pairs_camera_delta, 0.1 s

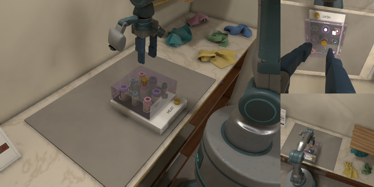R 8 -134 876, -1 76 65, -74 44 -52, 45. Camera 727, 1 -76 -65

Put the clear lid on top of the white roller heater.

done
